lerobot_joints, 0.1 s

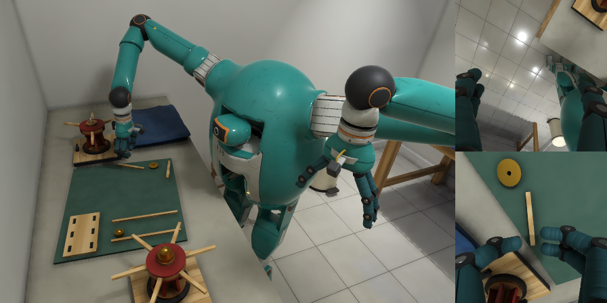R joints -34 113 13 128 -90 55 -171, 256 -421 81, 0 -2 -100, 87 50 -1, 22, tips 0 -20 129, 12 19 131, -12 19 131. L joints 117 110 -80 125 -58 105 -48, 270 367 367, 0 0 -100, 0 -100 0, 126, tips 0 75 145, 12 -74 147, -12 -74 147. Torso joints 487. Base. Camera 769 502 792, -63 -53 -57, -66 75 4
{"right_j1.pos": -34.0, "right_j2.pos": 112.9, "right_j3.pos": 12.9, "right_j4.pos": 127.8, "right_j5.pos": -90.5, "right_j6.pos": 54.7, "right_j7.pos": -171.2, "right_grip.pos": 17, "right_thumb_x.pos": 0.0, "right_thumb_y.pos": -20.0, "right_thumb_z.pos": 129.3, "right_index_x.pos": 11.5, "right_index_y.pos": 18.8, "right_index_z.pos": 130.9, "right_middle_x.pos": -11.5, "right_middle_y.pos": 19.1, "right_middle_z.pos": 130.7, "left_j1.pos": 117.1, "left_j2.pos": 110.4, "left_j3.pos": -79.6, "left_j4.pos": 124.6, "left_j5.pos": -58.4, "left_j6.pos": 104.6, "left_j7.pos": -47.7, "left_grip.pos": 100, "left_thumb_x.pos": 0.0, "left_thumb_y.pos": 75.2, "left_thumb_z.pos": 145.4, "left_index_x.pos": 11.5, "left_index_y.pos": -74.0, "left_index_z.pos": 146.6, "left_middle_x.pos": -11.5, "left_middle_y.pos": -74.0, "left_middle_z.pos": 146.6, "t1.pos": 486.6, "forward.pos": 0.0, "left.pos": 0.0, "turn_left.pos": 0.0}

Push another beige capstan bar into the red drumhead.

{"right_j1.pos": -49.9, "right_j2.pos": 125.6, "right_j3.pos": 15.1, "right_j4.pos": 125.3, "right_j5.pos": -93.3, "right_j6.pos": 36.9, "right_j7.pos": -167.0, "right_grip.pos": 17, "right_thumb_x.pos": 0.0, "right_thumb_y.pos": -20.8, "right_thumb_z.pos": 129.3, "right_index_x.pos": 11.5, "right_index_y.pos": 18.9, "right_index_z.pos": 130.9, "right_middle_x.pos": -11.5, "right_middle_y.pos": 19.2, "right_middle_z.pos": 130.7, "left_j1.pos": 117.2, "left_j2.pos": 110.4, "left_j3.pos": -79.6, "left_j4.pos": 124.7, "left_j5.pos": -58.3, "left_j6.pos": 104.6, "left_j7.pos": -47.6, "left_grip.pos": 100, "left_thumb_x.pos": 0.0, "left_thumb_y.pos": 75.1, "left_thumb_z.pos": 145.4, "left_index_x.pos": 11.5, "left_index_y.pos": -74.1, "left_index_z.pos": 146.5, "left_middle_x.pos": -11.5, "left_middle_y.pos": -74.1, "left_middle_z.pos": 146.5, "t1.pos": 486.8, "forward.pos": 0.0, "left.pos": 0.2, "turn_left.pos": 0.0}
